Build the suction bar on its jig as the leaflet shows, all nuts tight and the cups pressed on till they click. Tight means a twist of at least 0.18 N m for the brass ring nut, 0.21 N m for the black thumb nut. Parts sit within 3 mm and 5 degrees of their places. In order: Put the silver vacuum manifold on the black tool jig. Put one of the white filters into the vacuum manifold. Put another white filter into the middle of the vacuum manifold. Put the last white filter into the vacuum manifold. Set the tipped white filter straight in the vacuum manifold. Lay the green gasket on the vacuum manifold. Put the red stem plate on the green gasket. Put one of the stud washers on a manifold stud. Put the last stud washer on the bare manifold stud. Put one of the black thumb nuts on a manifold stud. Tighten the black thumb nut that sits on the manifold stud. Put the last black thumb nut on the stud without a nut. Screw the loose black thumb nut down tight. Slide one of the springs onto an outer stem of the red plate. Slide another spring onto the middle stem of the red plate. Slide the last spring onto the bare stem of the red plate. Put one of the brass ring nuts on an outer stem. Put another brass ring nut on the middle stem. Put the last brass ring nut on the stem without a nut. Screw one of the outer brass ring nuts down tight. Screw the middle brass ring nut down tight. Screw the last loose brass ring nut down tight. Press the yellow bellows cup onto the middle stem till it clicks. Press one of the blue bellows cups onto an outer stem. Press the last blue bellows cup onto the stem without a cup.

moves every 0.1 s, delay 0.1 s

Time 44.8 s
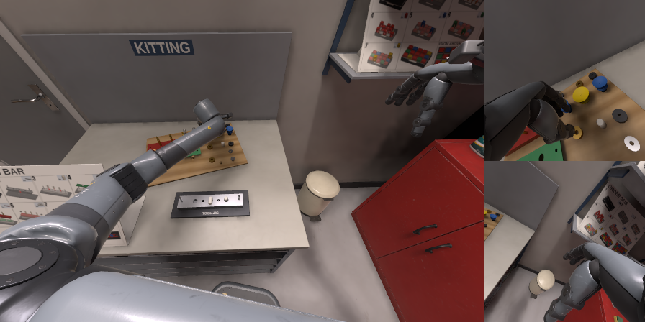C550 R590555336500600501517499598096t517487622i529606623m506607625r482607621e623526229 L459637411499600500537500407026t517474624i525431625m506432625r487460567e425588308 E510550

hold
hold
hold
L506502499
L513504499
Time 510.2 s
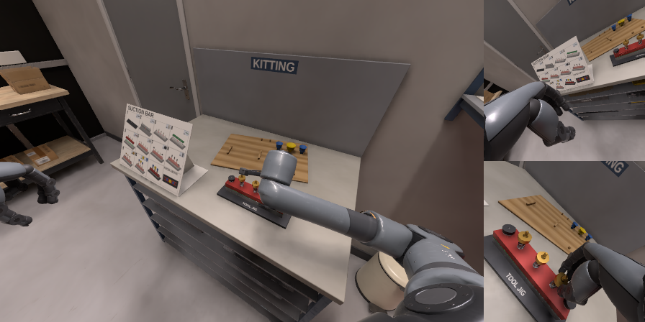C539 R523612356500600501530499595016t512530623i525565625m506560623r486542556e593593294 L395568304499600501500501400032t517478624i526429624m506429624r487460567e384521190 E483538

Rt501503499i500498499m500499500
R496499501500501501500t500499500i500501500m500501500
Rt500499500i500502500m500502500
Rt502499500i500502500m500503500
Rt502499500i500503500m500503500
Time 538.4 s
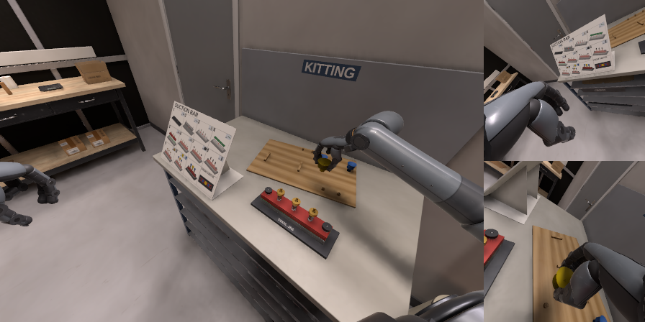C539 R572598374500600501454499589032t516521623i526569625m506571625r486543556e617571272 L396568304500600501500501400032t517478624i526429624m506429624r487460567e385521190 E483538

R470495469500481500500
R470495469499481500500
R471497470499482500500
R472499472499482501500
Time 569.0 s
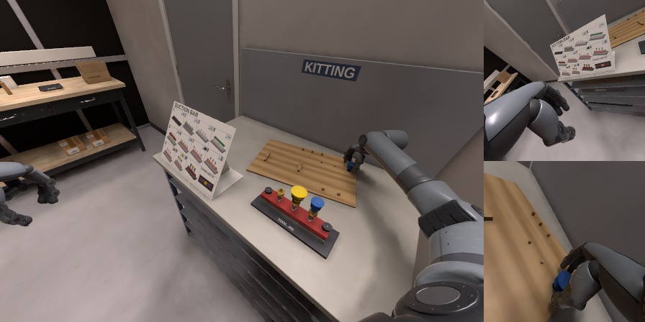C539 R624626407499600501506500600049t517514624i527580625m506580625r487540567e602575296 L395568304500600501500501400032t517478624i526429624m506429624r487460567e385521189 E483538

hold
Rt500503500i500497500m500497500
Rt500505500i500495500m500495500
Rt500505500m500495500
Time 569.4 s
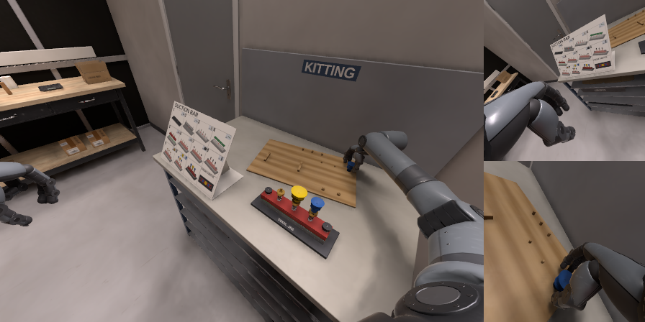C539 R624626408499600501506499600047t517515624i526579625m506578625r487540567e602576296 L396568304500600501500501400032t517478624i526429624m506429624r487460567e385521190 E483538

Rt500505500i499494500m500495500
Rt500504500i499494500m500495500
Rt500504500i499494500m500495500
Rt500504500i499494500m500495500
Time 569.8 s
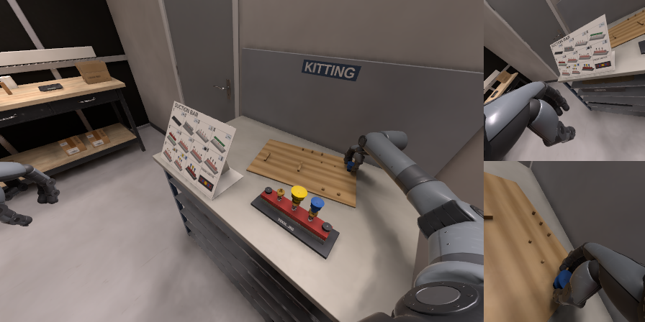C539 R624626407499600501506499600034t517520624i526572625m506572625r487540567e602576296 L396568304500600501500501400032t517478624i526429624m506429624r487460567e385521190 E483538

Rt500504500i499494500m500495500
Rt500505500i499494500m500495500
Rt500502500i499493500m500494500
Ri500498499m500499499
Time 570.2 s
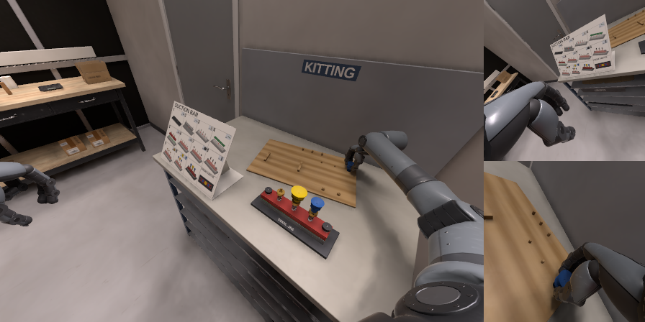C539 R624626407499600501506499600026t517524624i525565625m506567625r487540567e602576296 L395568304500600501500501400032t517478624i526429624m506429624r487460567e385521189 E483538

Rt501517495i499492497m500493497r500500499
Rt504533488i499485494m500486493r500500497
Rt505542481i498480492m500481491
Rt505539483r500500497
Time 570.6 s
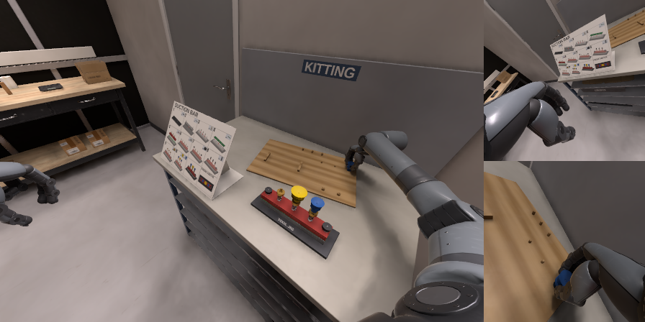C539 R624626407499600501506499600020t517527623i525563624m506565624r487540565e602576296 L395568304500600501500501400032t517478624i526429624m506429624r487460567e385521189 E483538

Rt505538483i498479492m500480491r500500497
Rr500500497
Rr500500497
hold
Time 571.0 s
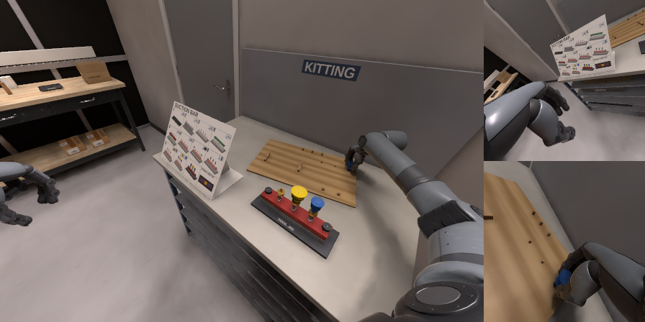C539 R624626407499600501506499600020t516527623i525563625m506566624r487540560e602576296 L396568304500600501500501400032t517478624i526429624m506429624r487460567e385521189 E483538

Rr500501497
R500496500
R500492500
R500488500t506540482r500501498
R499487499500499500500
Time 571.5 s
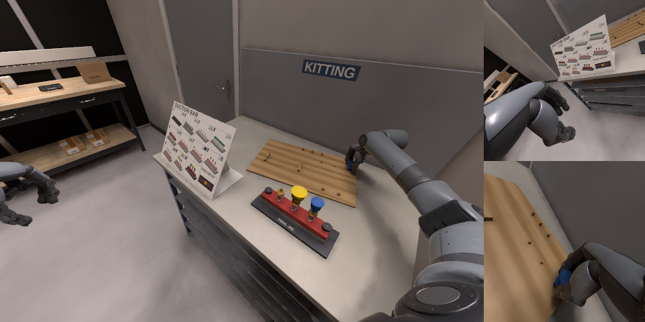C539 R624625407499600501506499600021t516527623i525563625m506566625r487541558e603575296 L396568304500600501500501400032t517478624i526429624m506429624r487460567e385521189 E483538

R492488495500496500500e508494492
R483489490500492500500e512495485
R473487484500487500500e515495479
R465485479500483500500e516494477
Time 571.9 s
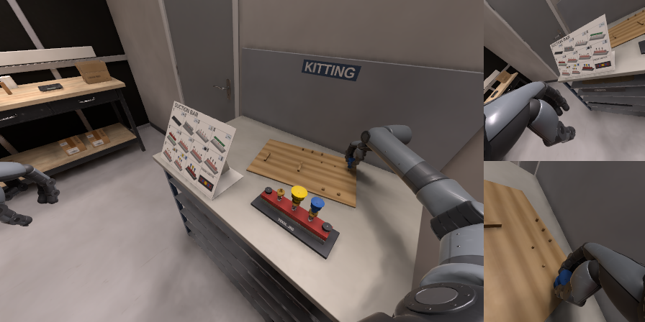C539 R621619405500600501500499600021t516527623i525563625m506566625r487542556e606573293 L396568304500600501500501400032t517478624i526429624m506429624r487460567e385521189 E483538

R462485477500481501500e515491479
R463487478500481501500e511494483
R464489479499481501500e508494487
R465490480499480501500e506495489
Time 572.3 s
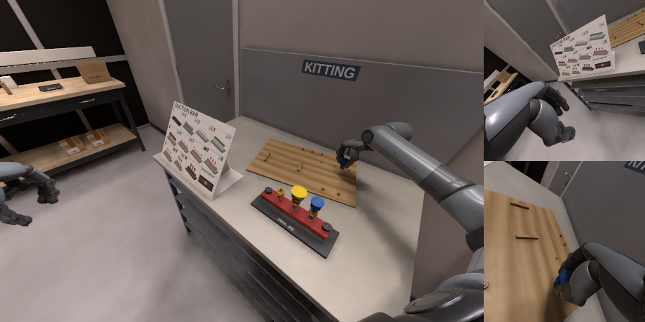C539 R605613396500600502473498596021t516527623i525563625m506566625r487542556e612570284 L396568304500600501500501400032t517478624i526429624m506429624r487460567e385521190 E483538

R466490481500480501500e504498492
R466490480499480500500
R466490481499481500500
R467491481499481501500
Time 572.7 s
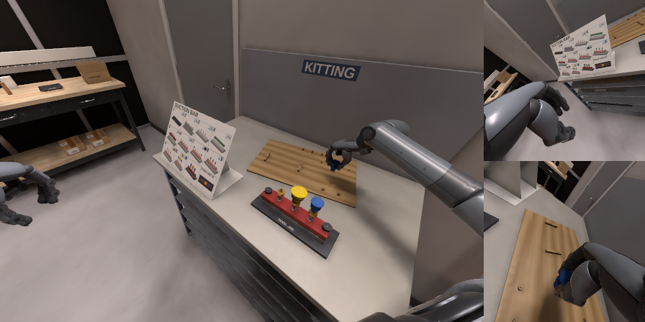C539 R588608387500600501444499583021t516527623i525563625m506566625r487542556e615568279 L395568304500600501500501400032t517478624i526429624m506429624r487460567e385521190 E483538

R467491481500480501500
R467492481500480501500
R468491481499481501500
R467491481499481500500
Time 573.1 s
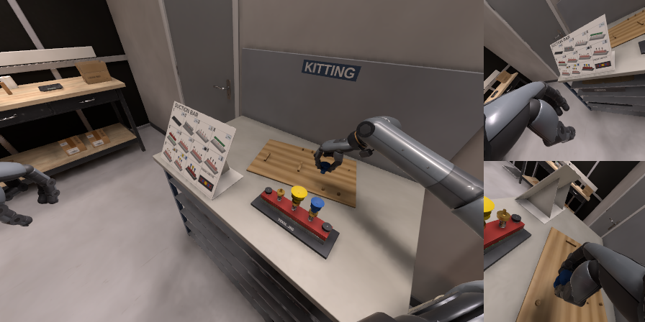C539 R576605379500600501424499565021t516527623i525563625m506566625r487542556e615569279 L396568304500600501500501400032t517478624i526429624m506429624r487460567e385521190 E483538

R467491481500480500500
R467491481500480501500
R466491481499481501500
R465492480499481500500e496498510
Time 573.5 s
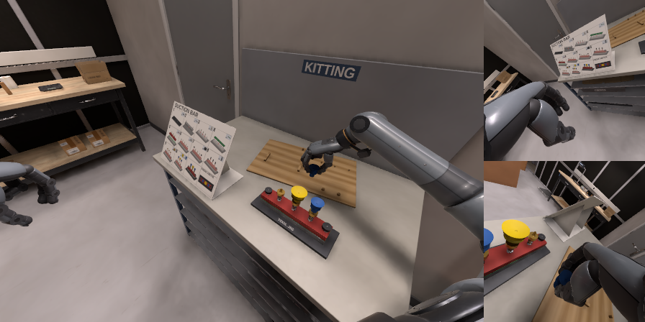C539 R561601371500600501409499541021t516527623i525563625m506566625r487542556e614570281 L396568304500600501500501400032t517478624i526429624m506429624r487460567e385521190 E483538

R465492480500481500500
R464492479500481500500
R462493479499481501500
R463495479499481501500
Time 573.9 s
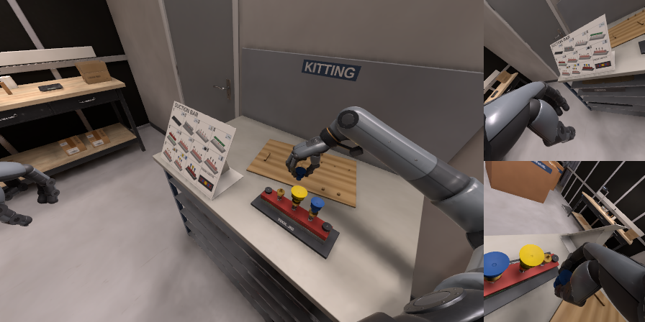C539 R546598362500600501401500513021t516527623i525563625m506566625r487542556e611569286 L395568304500600501500501400032t517478624i526429624m506429624r487460567e385521190 E483538

R469497482500485500500
R476499486500489500500
R487499492
hold
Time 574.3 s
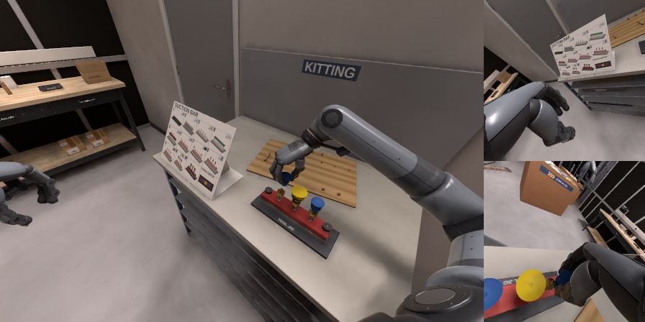C539 R532596354500600501401500490021t516527623i525563625m506566625r487542556e607571291 L396568304500600501500501400032t517478624i526429624m506429624r487460567e385521189 E483538

R501500500500500501500
hold
hold
hold
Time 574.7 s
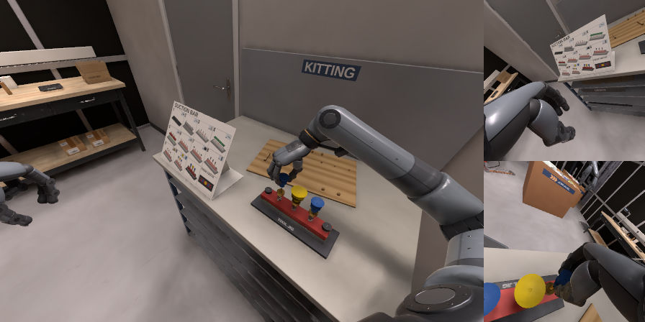C539 R531596353499600501401499488021t516527623i525563625m506566625r487542556e607572292 L395568304500600501500501400032t517478624i526429624m506429624r487460567e385521190 E483538

Rt507540482r500501500
hold
hold
R500504499
R500508499
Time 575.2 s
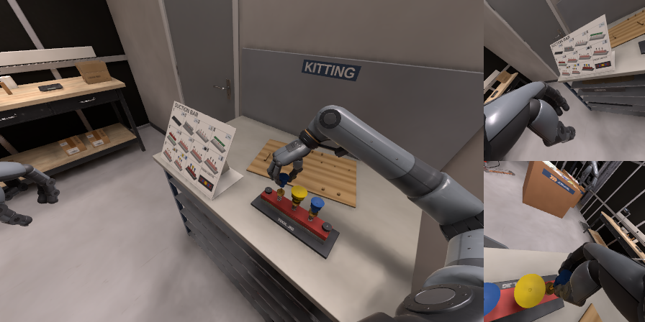C539 R531596353499600501401499488021t517527623i525563625m506566625r486543556e607572292 L396568304500600501500501400032t517478624i526429624m506429624r487460567e385521189 E483538

R500509499
R500507499
R500504499
hold
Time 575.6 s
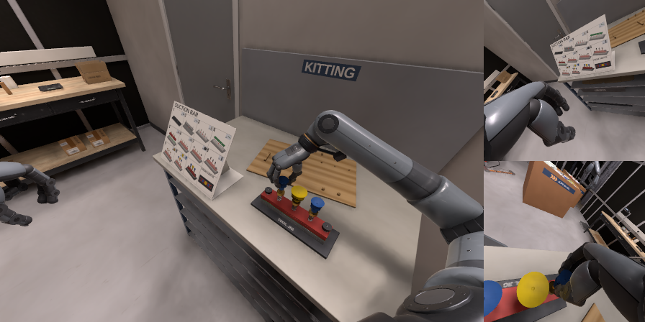C539 R531600353499600501401499488021t517527623i525563625m506566625r486543556e607573291 L396568304500600501500501400032t517478624i526429624m506429624r487460567e385521189 E483538

R501500500
R500500501
R499500501
R498500500
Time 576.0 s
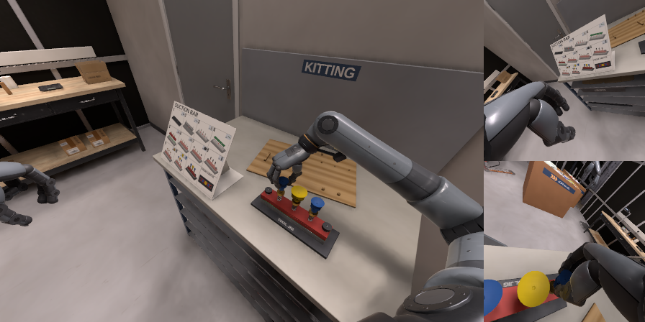C539 R531600353499600501401499488021t517527623i525563625m506566625r486543556e607573291 L396568304500600501500501400032t517478624i526429624m506429624r487460567e385521190 E483538

R499500499
R500500498
hold
R501501500
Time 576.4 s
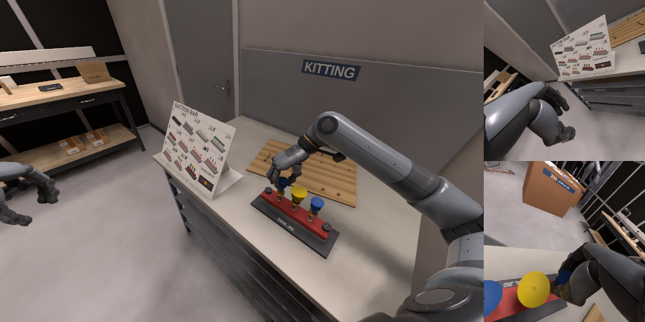C539 R531600353499600501401499488021t517527623i525563625m506566625r486543556e607573290 L395568304500600501500501400032t517478624i526429624m506429624r487460567e385521189 E483538

hold
R500502500
hold
hold
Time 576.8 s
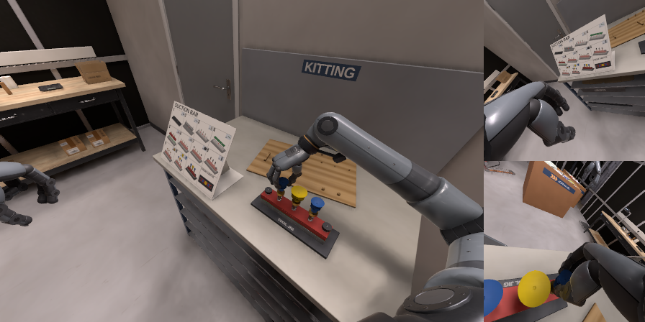C539 R531601353499600501401499488021t517527623i525563625m506566625r486543556e607574290 L396568304500600501500501400032t517478624i526429624m506429624r487460567e385521190 E483538

hold
R500503500
R500507500
R500509500
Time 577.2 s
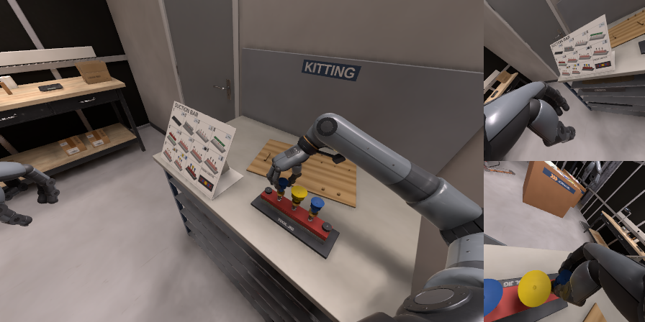C539 R531602353499600501401499488021t517527623i525563625m506566625r486543556e607574290 L396568304500600501500501400032t517478624i526429624m506429624r487460567e385521190 E483538

R500509500
R500513500499500500500
R500515500
R500515500t505540482m500480491
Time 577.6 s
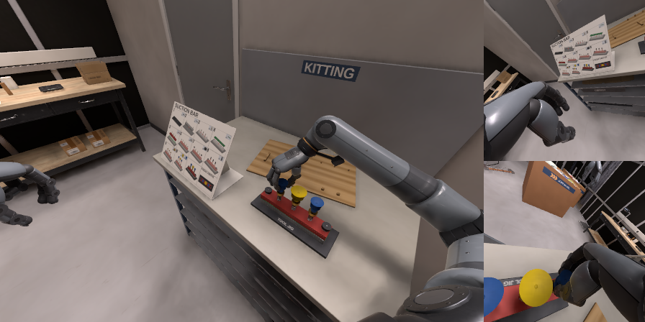C539 R531603354499600502401499489021t517526623i525563625m506565624r486543556e607575291 L396568304500600501500501400032t517478624i526429624m506429624r487460567e385521190 E483538

R500514500
R500509500
R500504500
R500500500
R500496500
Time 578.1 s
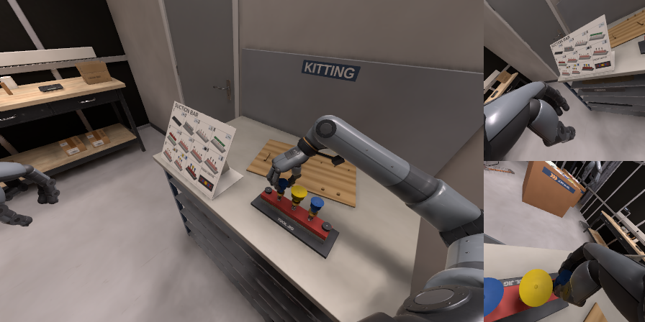C539 R531602353499600501401499489021t517526623i525563624m506565624r486543556e607574290 L396568304500600501500501400032t517478624i526429624m506429624r487460567e385521190 E483538

hold
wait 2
R499498500
R499500500t503532488i499484494m500484493
Rt501511497i500494498m500494498
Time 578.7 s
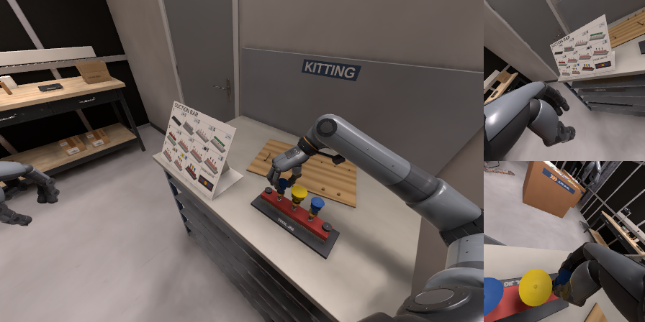C539 R531602353499600500401499489021t517526623i525563625m506565624r486543556e607574290 L395568304500600501500501400032t517478624i526429624m506429624r487460567e385521189 E483538

Rt500499500i500501500m500501500
Rt500499500i500501500
Rt500499500i500502500m500502500
Rt500499500i500502500m500502500
Rt500496500i501507500m500506500r500499502
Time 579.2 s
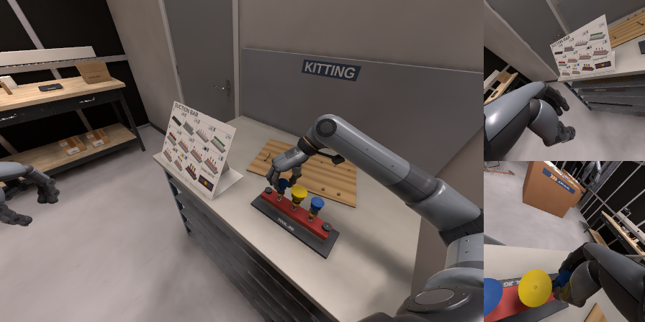C539 R531602353499600500401499489027t517523624i525565625m506568625r486543556e607574290 L396568304500600501500501400032t517478624i526429624m506429624r487460567e385521190 E483538

Rt500491500i501512500m500510500r500499505
Ri501511500m500509500r500497506
Rt500496500r500498506
Rr500499505
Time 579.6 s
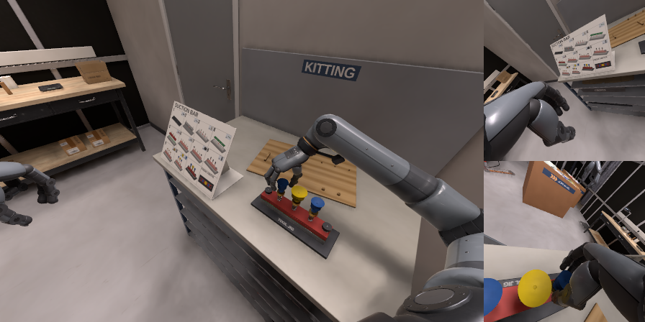C539 R531602353499600500401499489045t517515624i526577625m506577625r487540562e607574290 L396568304500600501500501400032t517478624i526429624m506429624r487460567e385521189 E483538

Rr500500504
hold
hold
hold
R500487500
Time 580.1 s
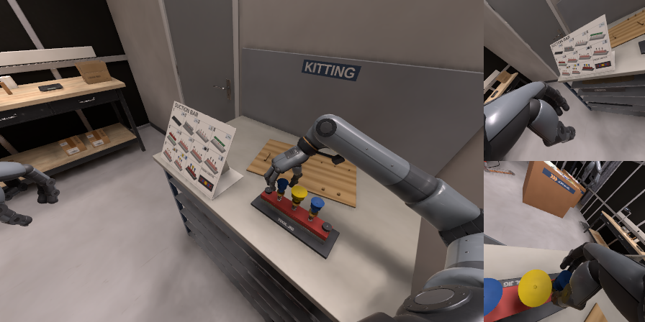C539 R531602353499600500401499488046t517515624i526578625m506578625r487540566e607574290 L396568304500600501500501400032t517478624i526429624m506429624r487460567e385521189 E483538

R500475499500500499500t500498500i500503500m500503500e501487505
R496475495t500492500i501508500m500508500
R491482490t500487500i501513500m500513500
R484482483t500486500i501514500m500514500
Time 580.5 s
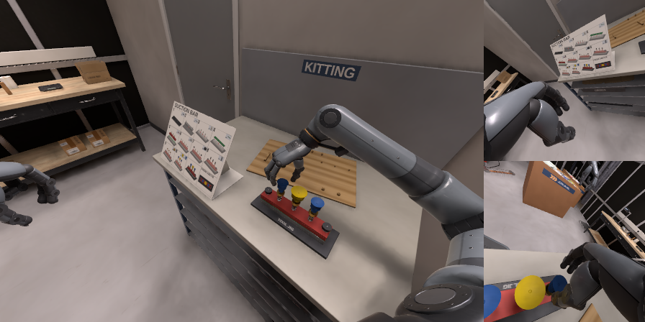C539 R531595352500600500401500489052t517513624i527581625m506581625r487540566e607571292 L395568304500600501500501400032t517478624i526429624m506429624r487460567e385521189 E483538

R479479477
R474477472
R472477470
R472479470
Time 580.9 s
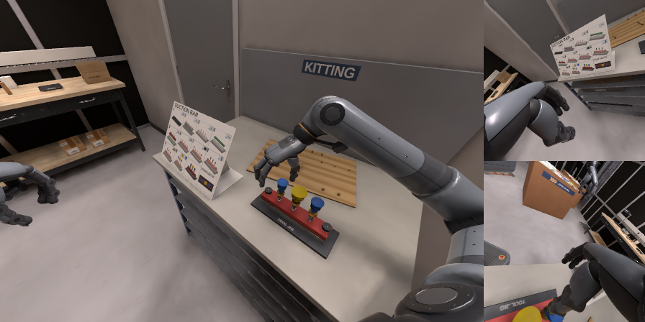C539 R522586343500600500401500489079t517499624i528595625m506595625r487540566e607568293 L395568304500600501500501400032t517478624i526429624m506429624r487460567e385521189 E483538

R474483473
R480489478
R486494484
R493498492
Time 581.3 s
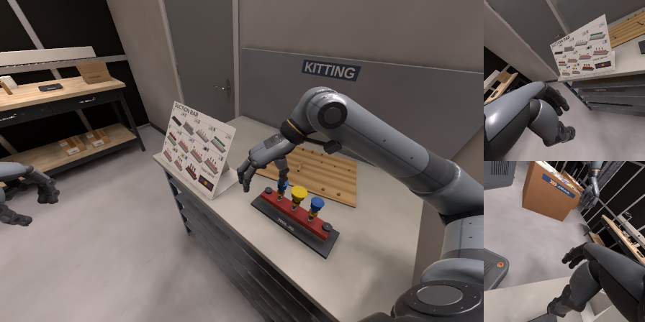C539 R510578330500600500401500488079t517499624i528595625m506595625r487540566e605566297 L396568304500600501500501400032t517478624i526429624m506429624r487460567e385521190 E483538

hold
R500500500
hold
hold
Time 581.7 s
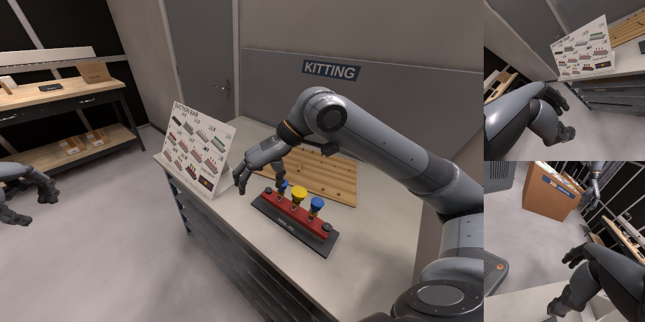C539 R509578329500600500401500488079t517499624i528595625m506595625r487540566e605566297 L396568304500600501500501400032t517478624i526429624m506429624r487460567e385521189 E483538

hold
hold
hold
hold
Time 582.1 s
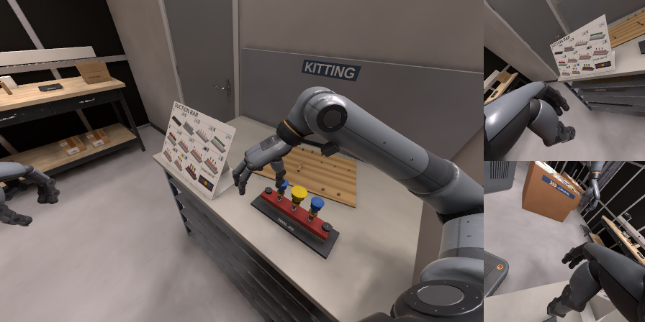C539 R509578329500600500401500488079t517499624i528595625m506595625r487540566e605566297 L396568304500600501500501400032t517478624i526429624m506429624r487460567e385521190 E483538

hold
hold
hold
hold
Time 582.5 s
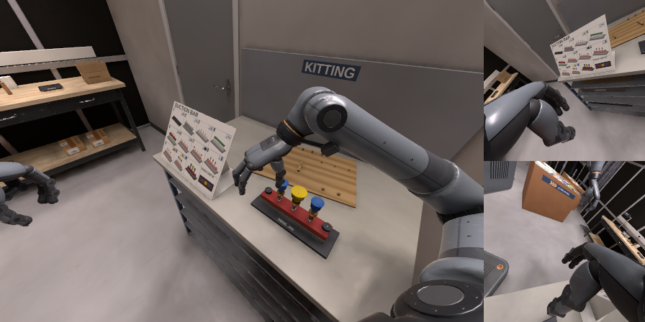C539 R509578329500600500401500488079t517499624i528595625m506595625r487540566e605566297 L396568304500600501500501400032t517478624i526429624m506429624r487460567e385521189 E483538

done
